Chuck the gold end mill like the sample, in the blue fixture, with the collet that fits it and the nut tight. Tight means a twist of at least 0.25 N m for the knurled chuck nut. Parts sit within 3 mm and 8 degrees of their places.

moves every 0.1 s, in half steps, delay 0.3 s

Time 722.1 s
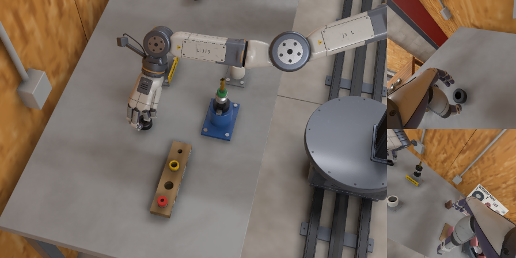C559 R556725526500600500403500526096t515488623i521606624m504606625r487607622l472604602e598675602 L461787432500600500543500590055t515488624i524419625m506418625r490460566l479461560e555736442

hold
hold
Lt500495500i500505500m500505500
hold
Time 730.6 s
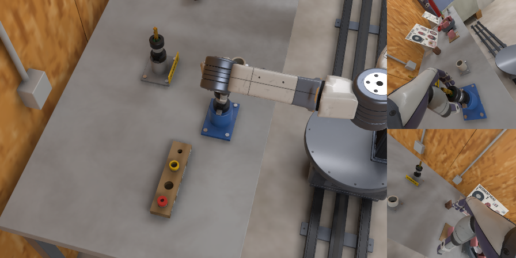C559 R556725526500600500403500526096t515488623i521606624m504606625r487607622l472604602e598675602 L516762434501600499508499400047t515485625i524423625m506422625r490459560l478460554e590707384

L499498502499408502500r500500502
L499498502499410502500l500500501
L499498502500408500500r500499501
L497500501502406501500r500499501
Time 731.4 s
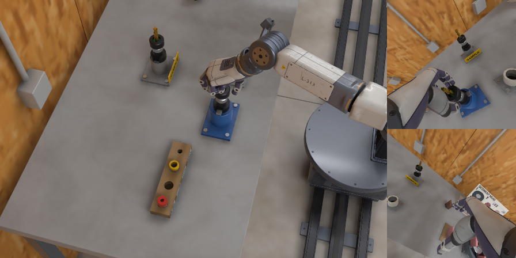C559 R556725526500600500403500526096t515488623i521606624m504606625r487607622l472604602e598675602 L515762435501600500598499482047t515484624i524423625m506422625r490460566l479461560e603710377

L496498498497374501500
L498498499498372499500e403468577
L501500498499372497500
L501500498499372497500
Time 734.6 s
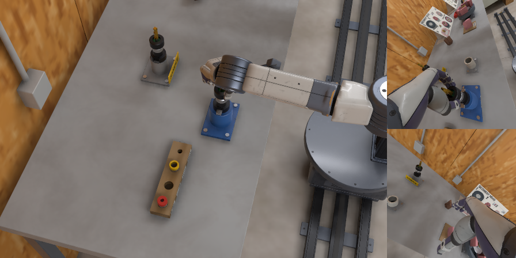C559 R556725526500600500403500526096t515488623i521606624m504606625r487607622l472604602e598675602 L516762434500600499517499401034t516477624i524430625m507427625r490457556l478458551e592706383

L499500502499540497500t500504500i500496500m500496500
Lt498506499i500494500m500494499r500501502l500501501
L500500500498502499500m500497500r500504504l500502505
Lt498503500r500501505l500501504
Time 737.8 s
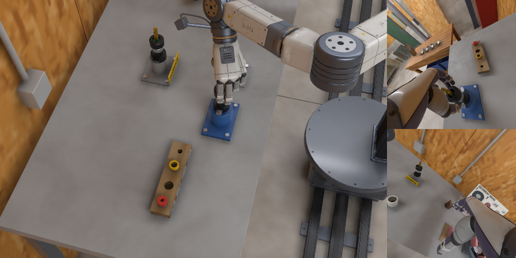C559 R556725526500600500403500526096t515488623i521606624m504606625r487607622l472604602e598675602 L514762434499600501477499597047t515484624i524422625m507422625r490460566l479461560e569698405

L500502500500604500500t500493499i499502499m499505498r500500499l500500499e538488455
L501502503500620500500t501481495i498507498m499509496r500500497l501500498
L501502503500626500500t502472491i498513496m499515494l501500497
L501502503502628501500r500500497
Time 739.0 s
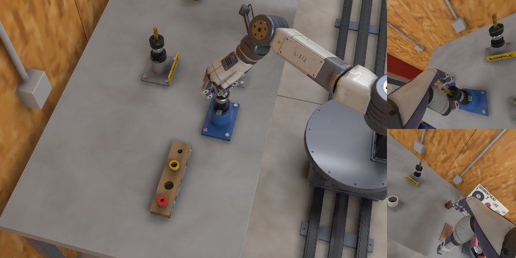C559 R556725526500600500403500526096t515488623i521606624m504606625r487607622l472604602e598675602 L515762435501600499598499521034t516478624i523429625m505428625r491460560l479461554e597706380

L503500499503590499500t501472491i499515496r499499499l500499499
L501500498502590501500
L501500498502592501500
L501500498500596500500i498514496r500499499l500499499
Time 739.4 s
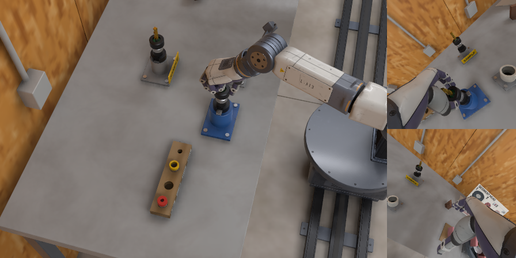C559 R556725526500600500403500526096t515488623i521606624m504606625r487607622l472604602e598675602 L515762435500600499591499458034t515478624i523430625m505428626r491459558l479460552e604710377

L501500498500602500500
L501500498500612500500
L501500498500620500500
L500500500500618500500t500484496i499508498m500510497
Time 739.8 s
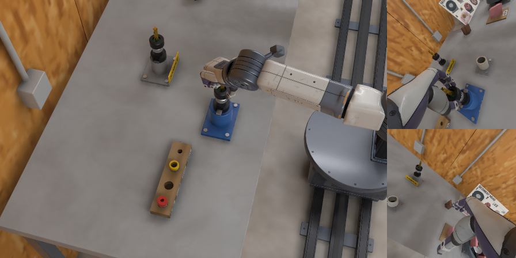C559 R556725526500600500403500526096t515488623i521606624m504606625r487607622l472604602e598675602 L516762434500600499551500414034t515478624i524430625m505428626r490458557l478459552e599708379

L500500500500606500500t500498500i500501500m500501500
L500500500500568500500t500502500i500498500m500498500
L500500500500512500500t500503500i500495500m500496500
L500502500498452499500t499505500i500492500m500493500r500501502l500501501e536496472
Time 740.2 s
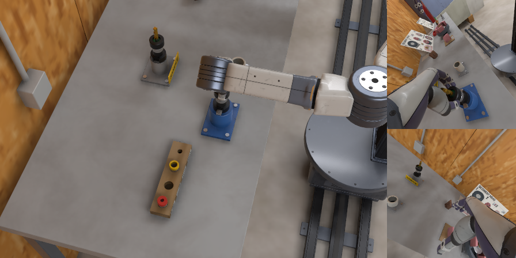C559 R556725526500600500403500526096t515488623i521606624m504606625r487607622l472604602e598675602 L516762434500600500478500402034t515478624i524430625m505428626r490458556l478458551e584706389

L500500500498408499500i500494500m500495500r500500504l500501504
L503500499500386500500t500503500m501497500r500501503l500501503
L502498501500376500500t501500500m501500500r500501506l501501505
L499498502501380503500t500499500l500500503
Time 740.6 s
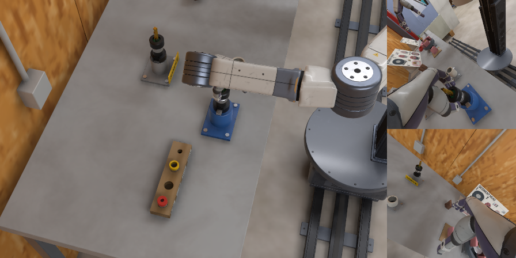C559 R556725526500600500403500526096t515488623i521606624m504606625r487607622l472604602e598675602 L515762434500600500463500407043t515483624i524426625m505424626r490458557l478459551e580706392

L498498504501392503500t500499500r500501504l500500503
L498500504501400503500r500500502l500500502
L498498504501404503500r500500502
L497498501499408502500
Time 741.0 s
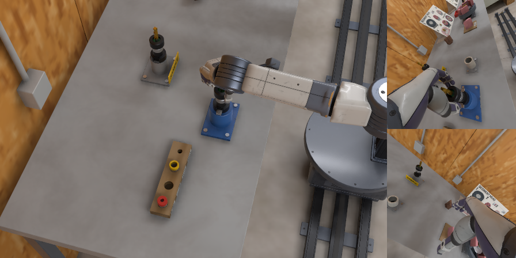C559 R556725526500600500403500526096t515488623i521606624m504606625r487607622l472604602e598676602 L516762434501600499536499407048t515485625i524422625m506422626r490460563l478460556e596708381

L497498501500410500500l501500501
L499500502500406500500e491492505
L497500501500402500500l500501501
L497500501499396502500l500501501
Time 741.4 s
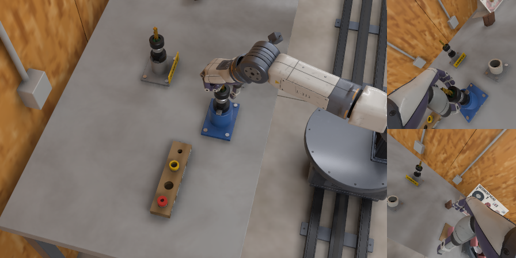C559 R556725526500600500403500526096t515488623i521606624m504606625r487607622l472604602e598676602 L515762435500600500585499447047t515484625i524422625m506422626r490460565l478460558e604711377

L498502499498386499500e432470534
L497500501498378499500
L496498498498372499500
L496502498498372499500e399464577
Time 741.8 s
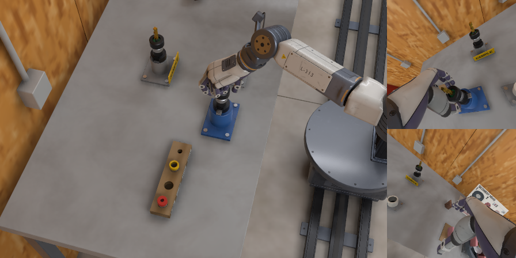C559 R556725526500600500403500526096t515488623i521606624m504606625r487607622l472604602e598675602 L515762435501600500600499508047t515484625i524422625m506422626r490460566l478461559e600709379

L498502499498372499500
L499500497497372497500
L503500499500372496500e426488578
L503500499500378496500e442476571
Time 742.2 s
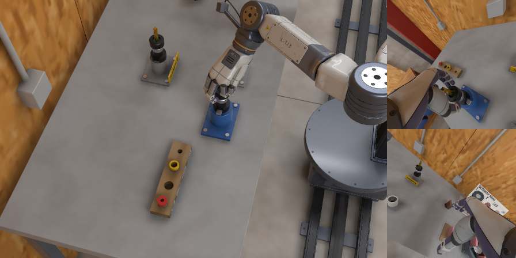C559 R556725526500600500403500526096t515488623i521606624m504606625r487607622l472604602e598675602 L515762434500600501563499577047t515484625i524422625m506422626r490460566l479461560e584703389

L503500499499392497500e454472563
L500498500499416497500e469478548
L500498500498452499500
L500498500500482500500
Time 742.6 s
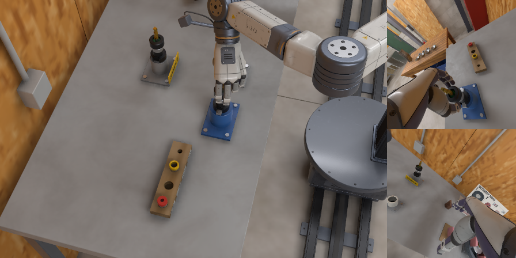C559 R556725526500600500403500526096t515488623i521606624m504606625r487607622l472604602e598675602 L515762434499600501486499599047t515484625i524422625m506422626r490460566l479461560e570699403

hold
hold
hold
hold
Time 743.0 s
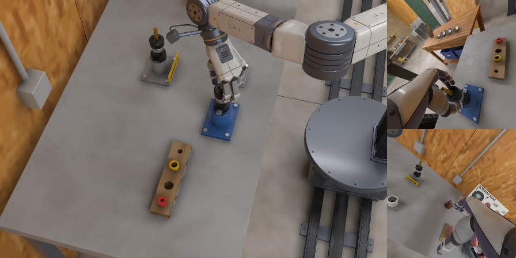C559 R556725526500600500403500526096t515488623i521606624m504606625r487607622l472604602e598675602 L515762434500600500450500587047t515484625i524422625m506422626r490460566l479461560e566697409

L500500500500524500500t500490500i500509500m500510500
L500500500500550500500t500488500i500512500m500513500
L500500500500584500500t500488500i500512500e526488468
L499500502500608500500t500493498i499500499m500503498l500500499
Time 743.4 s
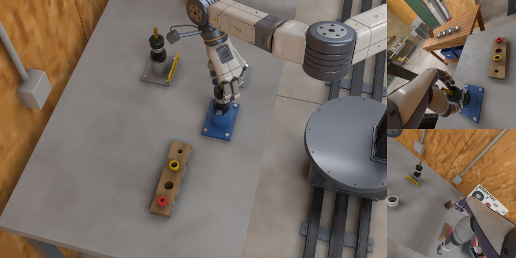C559 R556725526500600500403500526096t515488623i521606624m504606625r487607622l472604602e598675602 L515762434500600500451500587047t515484625i524422625m506422626r490460566l479461560e566697409

L499502502500622500500t501481495i498504498m500507496r500500497l501500497
L501502503500626500500t502471491i498509497m499512494e571508423
L501500503502628501500i499512497r500500497
L501500503502626501500t501471491i499514497m500516495r500500497l501500497
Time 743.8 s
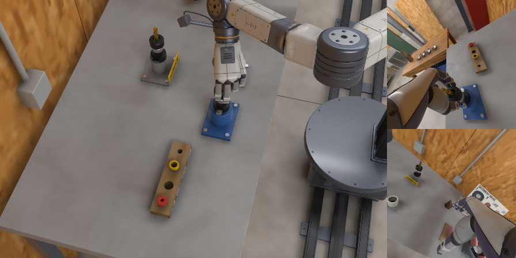C559 R556725526500600500403500526096t515488623i521606624m504606625r487607622l472604602e598675602 L515762434500600500506500600036t516480625i524429626m506428626r490460566l479461559e571695404

L502500501502628501500
L502500501500626500500r500500497
L501500503500618500500t501472491r500500497l500500498
L501500503502608501500
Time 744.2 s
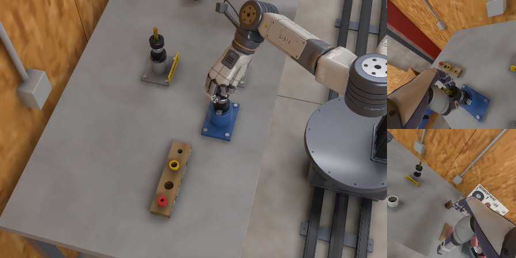C559 R556725526500600500403500526096t515488623i521606624m504606625r487607622l472604602e598675602 L515762435501600500578499563034t516477624i524429625m506428625r490460562l479461556e585699389

L502500501504600502500
L503500499502596501500r500499498l500499498
L502500501502592501500
L502500501500592500500
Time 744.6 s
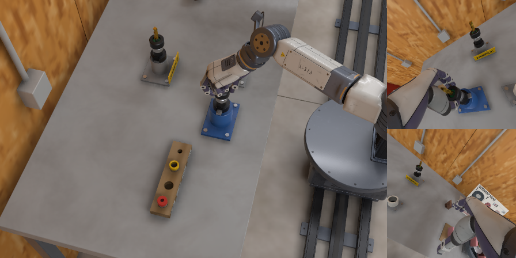C559 R556725526500600500403500526096t515488623i521606624m504606625r487607622l472604602e598675602 L515762435501600499600499492034t515478624i524429625m506428626r491460559l479461553e600707379

L502500501500592500500r499499499l500499499
L502500501500592500500
L501500498502598501500
L502500501502606501500r500498499l500499500
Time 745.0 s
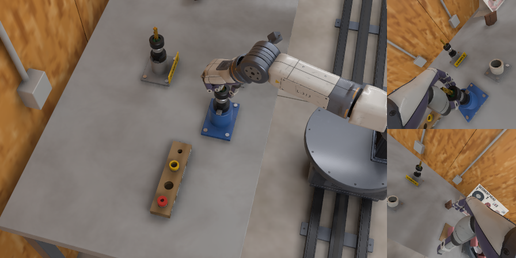C559 R556725526500600500403500526096t515488623i521606624m504606625r487607622l472604602e598675602 L515762434501600499577499437034t515478624i524429625m506428626r491459557l479460552e604710377

L502500501500614500500
L502500501500620500500t502473492i498513497m499515495
L500500500500616500500t501487497i499506499m500508498r500501500
L500500500500602500500t501500500i500499500m501500500l500501500
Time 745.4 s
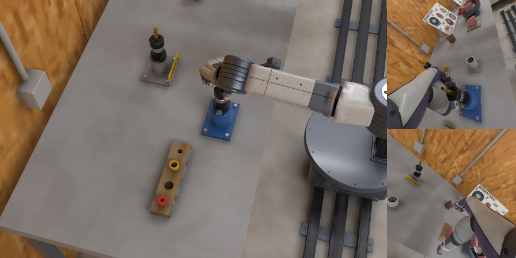C559 R556725526500600500403500526096t515488623i521606624m504606625r487607622l472604602e598675602 L515762434500600500523500403034t515478624i524429625m506428626r490458556l478459551e595707381

L502500501500556500500t500502500i500497500m501497500
L502500501500500500500t499503500i500495500m500495500
L503500499498442499500t499505500i500494500m500493500r500501502l500500501
L503500499498402499500i500496500m500496500r500501506l501501503
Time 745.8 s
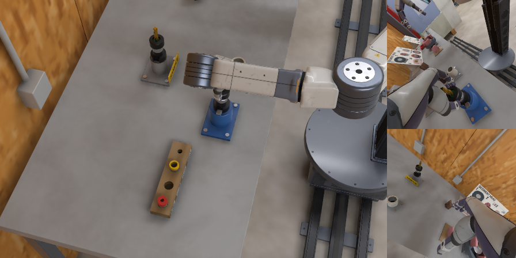C559 R556725526500600500403500526096t515488623i521606624m504606625r487607622l472604602e598675602 L515762434500600500454500411037t516480625i524428625m507428626r490458556l478459551e579706392

L501500498498382499500e592508434
L500498500499376502500t500500499l501501506
L499498502501382503500t500499500r500500502
L498498504501392503500r500500502
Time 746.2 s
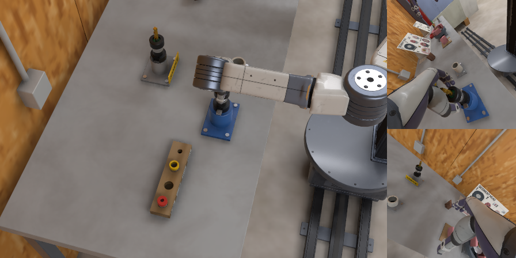C559 R556725526500600500403500526096t515488623i521606624m504606625r487607622l472604602e598675602 L516763434501600499492499400048t515485625i524423625m507421626r490460560l478460553e584707388

L498498504501402503500m500501499r500500502l500500502
L498498504501406503500r500500502
L499500502501408503500r500500502l500500501
L499500502502408501500r500500502
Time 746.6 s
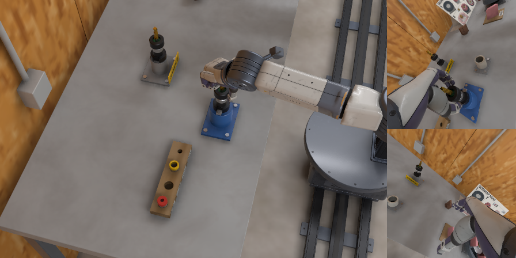C559 R556725526500600500403500526096t515488623i521606624m504606625r487607622l472604602e598675602 L516763434501600499562499421047t515484624i524423625m507422626r490460563l479460558e600709379

L497500501500408500500
L497500501500404500500
L496500500498398499500e449478524
L496500500498386499500
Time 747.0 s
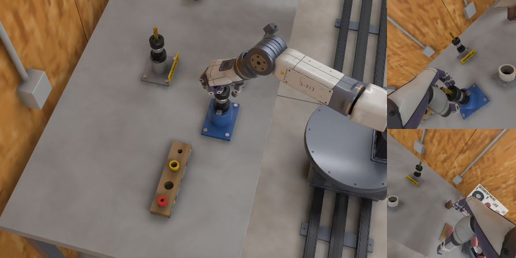C559 R556725526500600500403500526096t515488623i521606624m504606625r487607622l472604602e598675602 L515763435500600500595500470047t515484625i524423625m507423625r490460566l478461559e604711377

L496500498498376499500e409460553
L498500499498372499500
L497498497498372499500
L498500499498372499500e406476580
